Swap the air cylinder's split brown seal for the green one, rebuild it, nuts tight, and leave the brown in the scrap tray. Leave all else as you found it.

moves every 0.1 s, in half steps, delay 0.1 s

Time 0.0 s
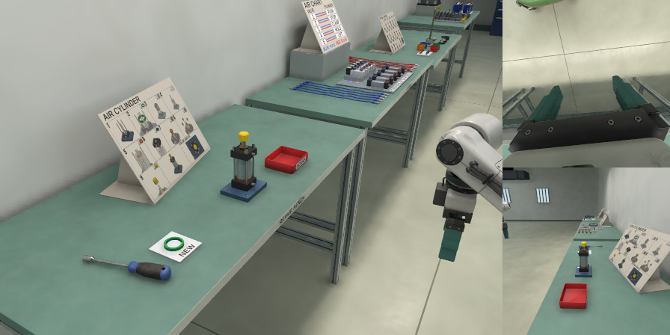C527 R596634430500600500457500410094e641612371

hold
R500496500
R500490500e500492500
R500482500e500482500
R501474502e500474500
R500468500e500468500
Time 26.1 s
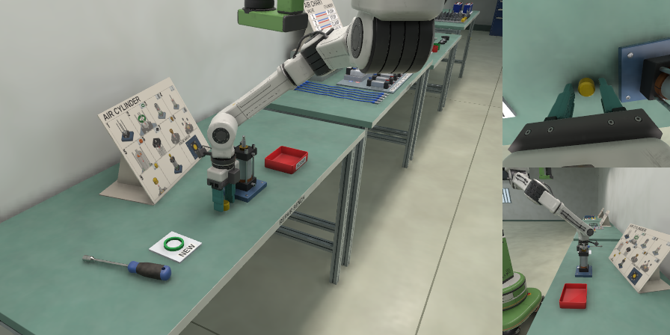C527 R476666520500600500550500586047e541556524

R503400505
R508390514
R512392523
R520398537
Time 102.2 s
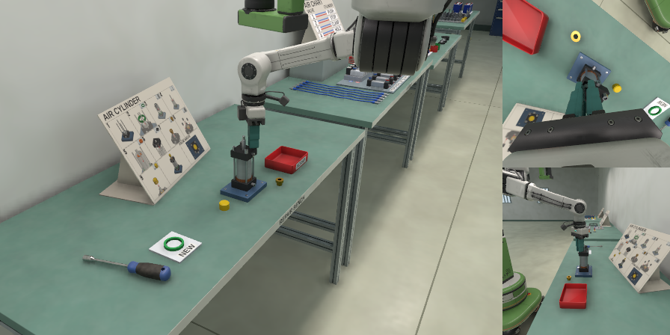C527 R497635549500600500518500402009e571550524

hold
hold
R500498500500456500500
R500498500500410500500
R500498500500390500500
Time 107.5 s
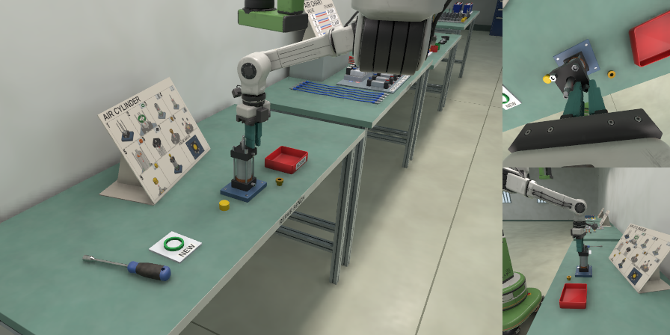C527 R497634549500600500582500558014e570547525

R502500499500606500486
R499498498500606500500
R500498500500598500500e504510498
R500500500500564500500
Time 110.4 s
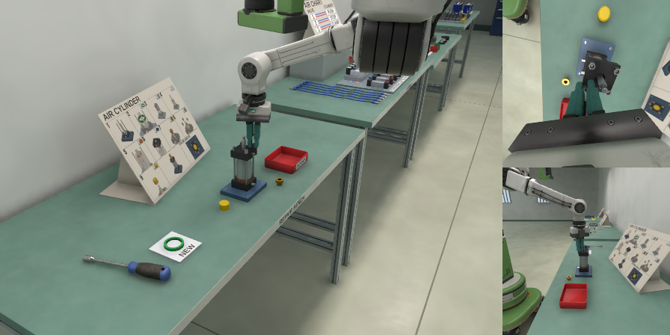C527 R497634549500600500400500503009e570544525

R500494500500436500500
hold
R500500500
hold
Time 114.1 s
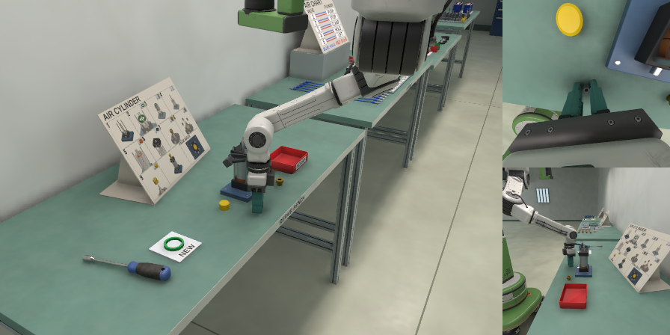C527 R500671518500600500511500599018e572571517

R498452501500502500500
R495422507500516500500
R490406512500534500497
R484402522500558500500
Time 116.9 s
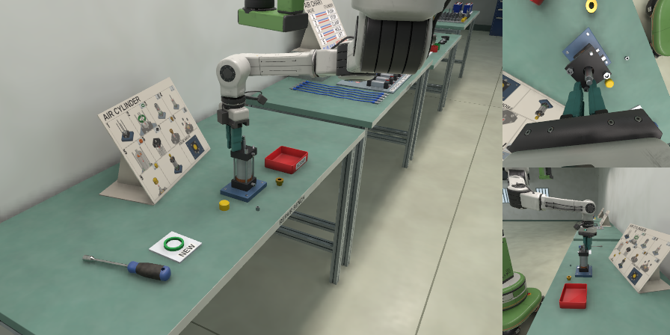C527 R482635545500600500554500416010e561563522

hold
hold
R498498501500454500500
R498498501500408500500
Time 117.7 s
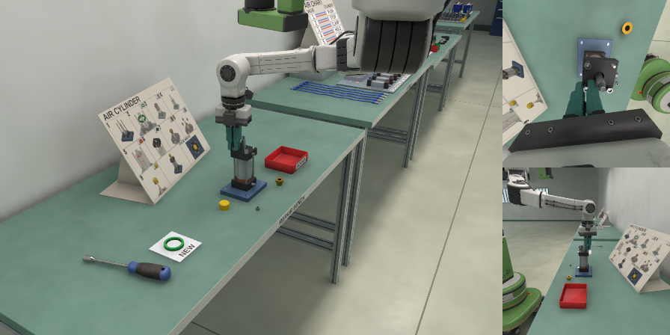C527 R482635545500600500598500482009e560560523

R500498500500386500500
R500498500500386500500
R500498500500386500500
R500498500500386500500e501494502
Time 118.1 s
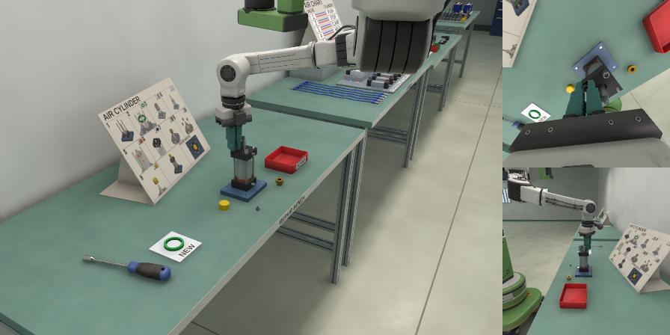C527 R482635545500600500580500560009e560557524

R500498500500386500500
R500498500500386500500
R500498500500386500500
R500498500500386500500
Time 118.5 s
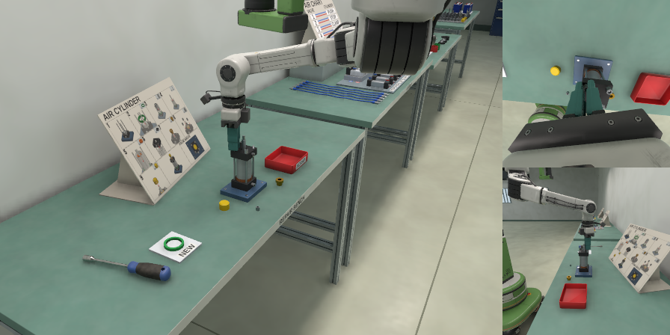C527 R482635545500600500501500600009e559554525

R500498500500386500500
R500498500500386500500
R500498500500386500500
R500498500500386500500
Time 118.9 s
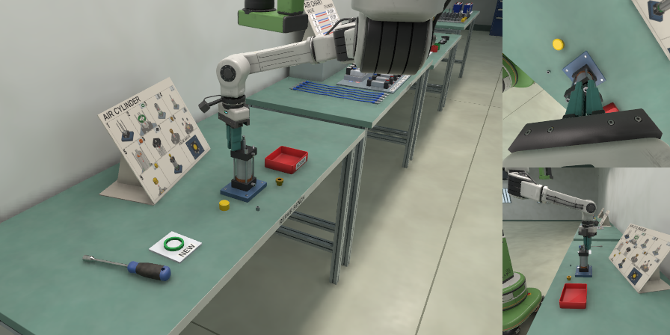C527 R482635545500600500435500576009e559553525

R500498500500386500500e500498500
R500498500500386500500
R500498500500386500500
R498498501500386500500
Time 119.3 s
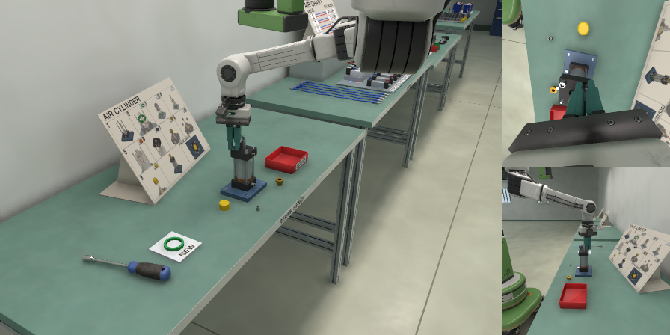C527 R482635545500600500400500504009e559552525

R498498501500386500500
R498498501500394500510
R498498501500432500505
hold
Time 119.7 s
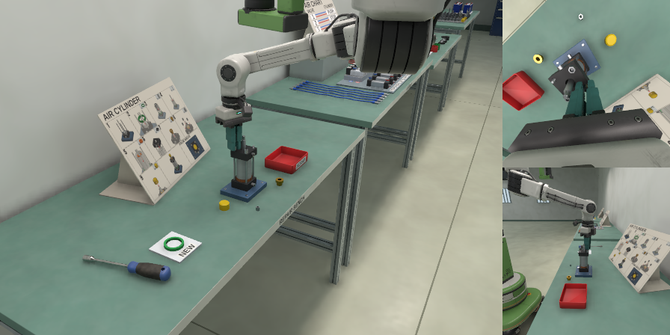C527 R482635545500600499427500431009e558550526

hold
R502500499500508500500
R502500499500544500500
R500500500500586500500
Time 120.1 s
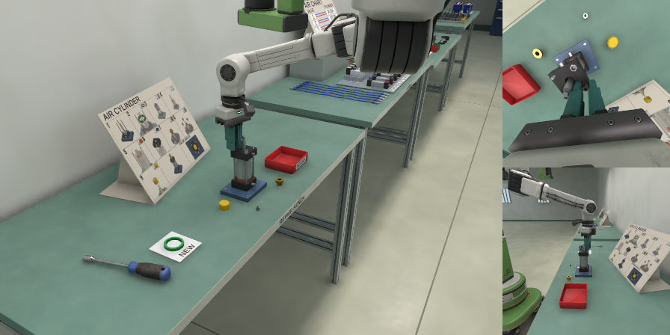C527 R482635545500600500425500434014e558550526

R500500500500608500500e504510498
R500500500500612500500
R500500500500612500500
R500498500500610500500
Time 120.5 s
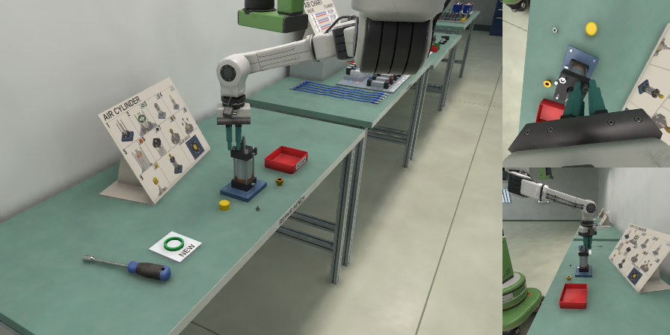C527 R482635545500600500400500503014e559551525

R502500499500610500500
R502500499500612500500e505512497
R500500500500612500500
R500498500500612500500
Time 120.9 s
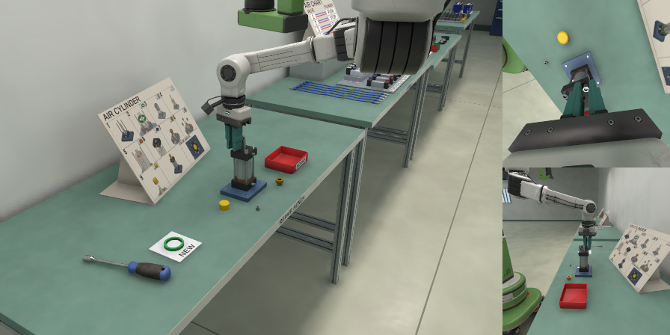C527 R482635545500600500441500580014e559553525

R500498500500612500500
R502500499500612500500
R500500500500612500500
R500498500500612500500
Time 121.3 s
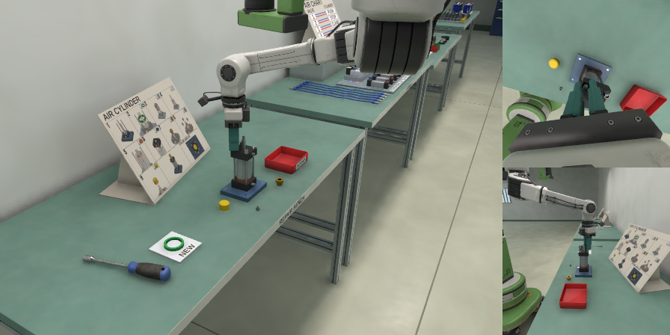C527 R482635545500600500507500600014e559554525

R500498500500612500500e503514496
R500500500500612500500
R500500500500612500500
R500498500500612500500
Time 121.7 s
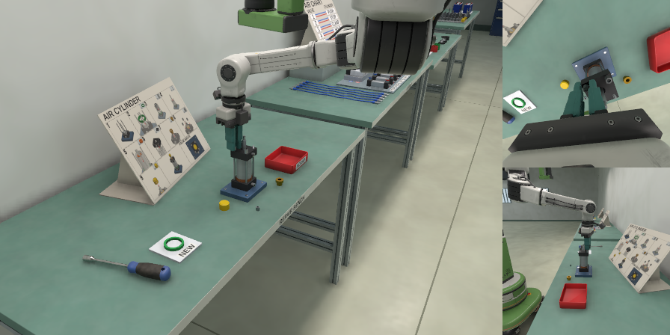C527 R482635545500600500577500564014e560557524

R502498499500612500500
R499500498500612500500
R499500498500612500500e500518496
R499500498500610500500
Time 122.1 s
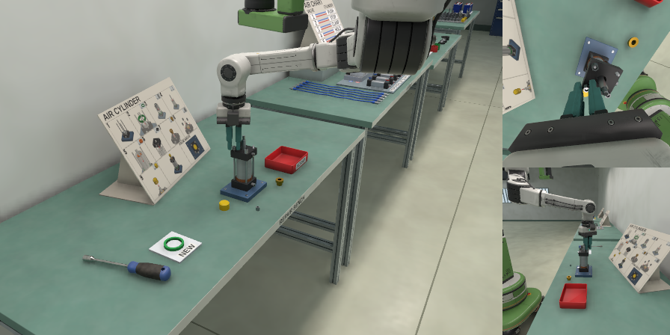C527 R482635545499600500599500489014e560559524

R500500500500610500500
R502498499500612500486
R502500499500612500500
R500498500500604500500
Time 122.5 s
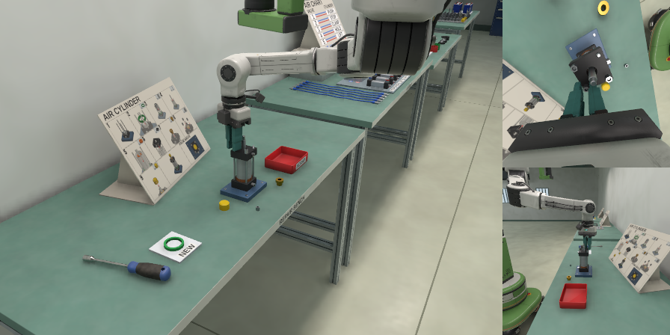C527 R482635545500600500561500421014e561562523

R500500500499568498500
hold
R500500500500504500500
hold
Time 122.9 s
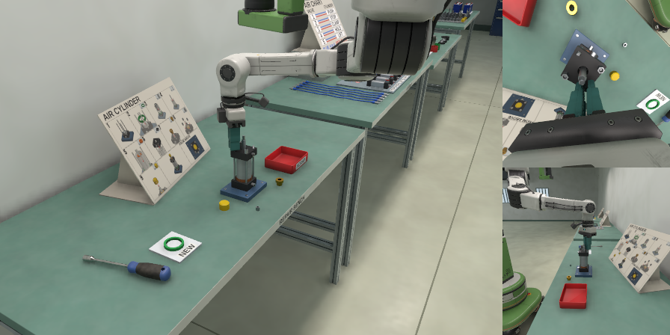C527 R482635545500600500525500403009e561564522

hold
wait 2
R498498501500456500500
R498498501500412500500
R498498501501390502500
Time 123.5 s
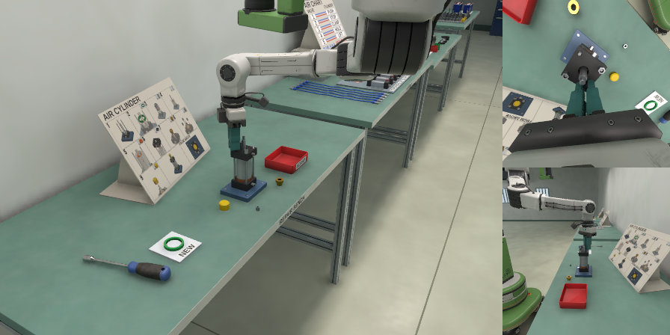C527 R482635545500600499536499407009e560563522

R498498501501388502500
R500498500500388500500e499490503
R500498500500388500500
R500498500500388500500
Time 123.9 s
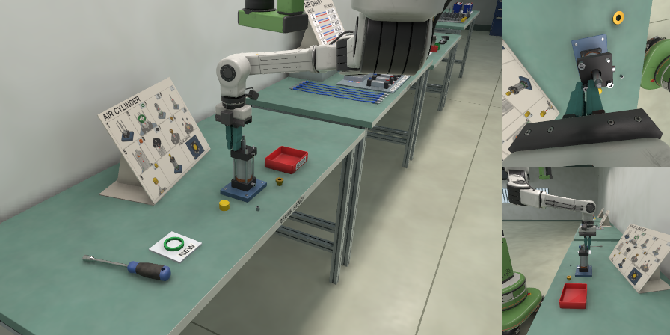C527 R482635545500600500592500460009e560560523

R500498500500390500500
R500498500500390500500
R500498500500388500500
R500498500501388502500
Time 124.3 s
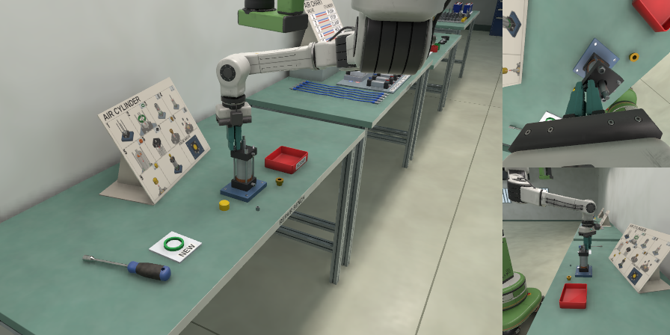C527 R482635545500600500593500538009e560557524

R500498500501388502500
R500498500500390500500
R500500500500390500500
R500500500500388500500e498496501
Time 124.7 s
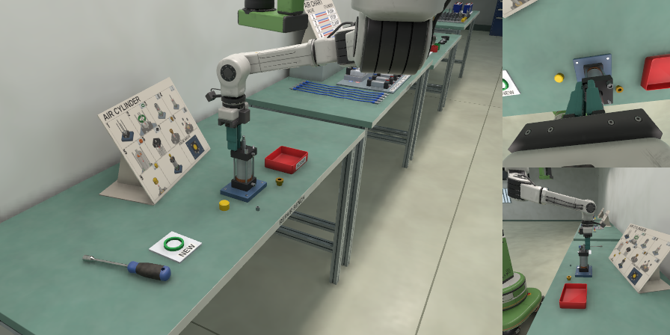C527 R482635545500600500537500593009e559555525

R500498500500388500500
R500498500500390500500
R500498500500390500500
R500498500500388500500
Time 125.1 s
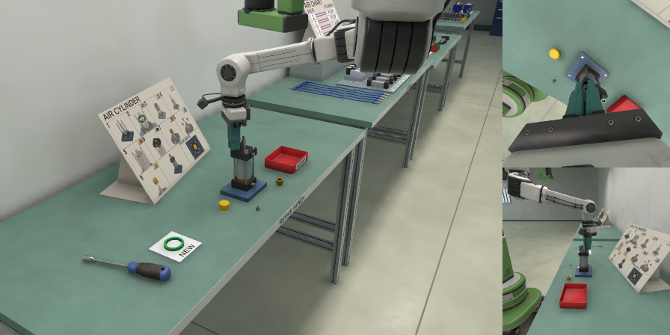C527 R482635545500600500459500591009e559553525

R500500500500388500500
R500500500500388500500
R500498500500388500500
R500498500500390500500
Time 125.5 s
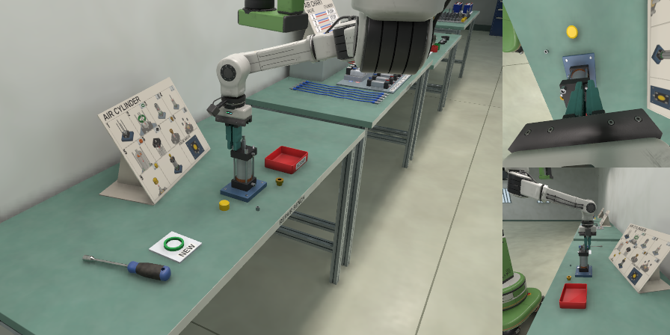C527 R482635545500600500406500534009e559551525

R498498501500390500500e500500500
R498498501500388500500
R498500501500396500510
R498500501501434502505
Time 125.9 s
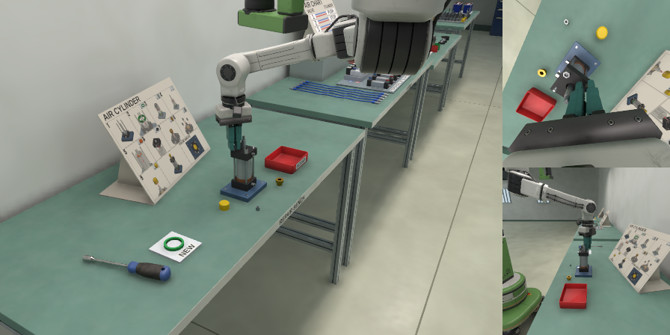C527 R482635545500600499415500448009e558550526

R498500501501474502500
hold
R500498500500508500500
R502498499500546500500
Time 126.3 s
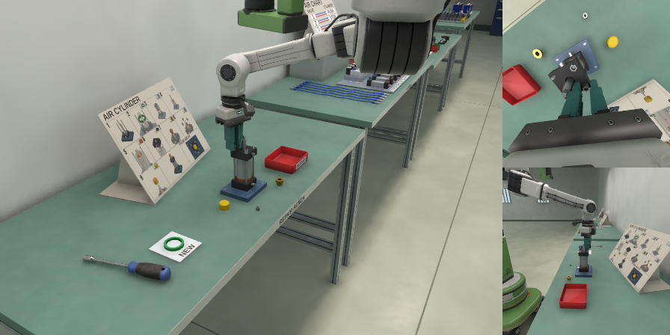C527 R482635545500600500427500432014e558550526

R502500499500586500500
R500500500500606500500
R500500500500612500500
R500498500500612500500
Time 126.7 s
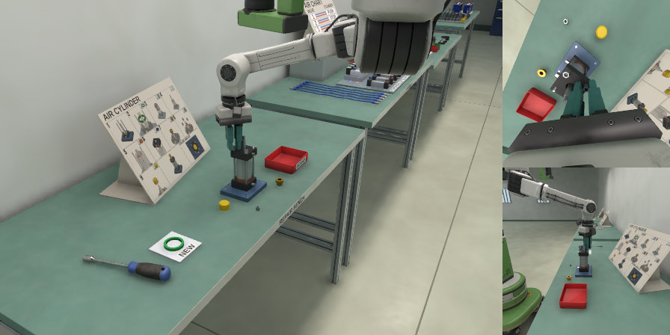C527 R482635545500600500403500476014e558550526

R500498500500612500500e505510497
R500500500500612500500
R502500499500612500500
R500498500500612500500
